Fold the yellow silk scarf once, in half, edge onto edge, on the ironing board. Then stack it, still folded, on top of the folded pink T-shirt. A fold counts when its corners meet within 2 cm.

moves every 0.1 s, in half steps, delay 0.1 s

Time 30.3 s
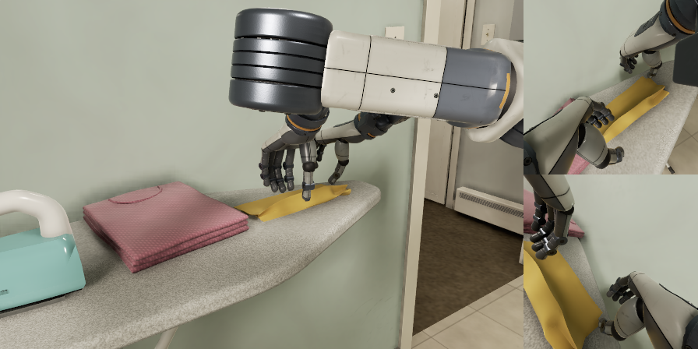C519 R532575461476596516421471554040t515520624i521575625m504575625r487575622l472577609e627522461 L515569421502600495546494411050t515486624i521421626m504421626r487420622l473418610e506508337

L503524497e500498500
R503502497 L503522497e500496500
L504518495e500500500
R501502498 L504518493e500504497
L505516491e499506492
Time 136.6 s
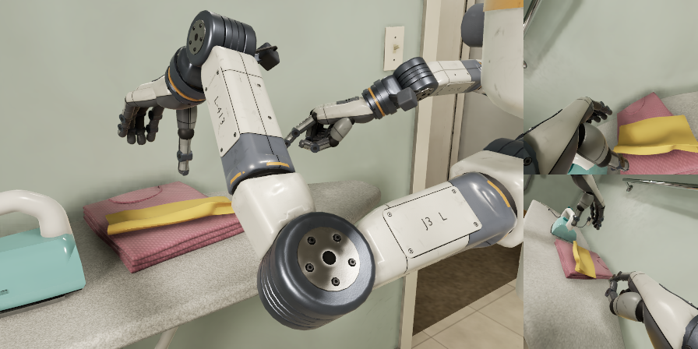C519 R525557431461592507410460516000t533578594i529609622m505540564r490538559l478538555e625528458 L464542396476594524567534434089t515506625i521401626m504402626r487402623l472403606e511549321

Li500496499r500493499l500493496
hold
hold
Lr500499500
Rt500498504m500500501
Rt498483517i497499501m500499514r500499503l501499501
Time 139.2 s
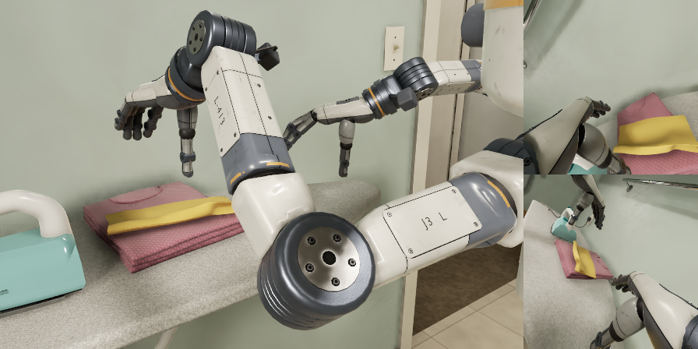C519 R525557431461592507410460516096t515488623i521605624m504606626r487607622l472603603e625528458 L464542396476594524567534434096t515512623i521394624m504394626r487393622l472395602e511549321

hold
hold
hold
hold
hold
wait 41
done
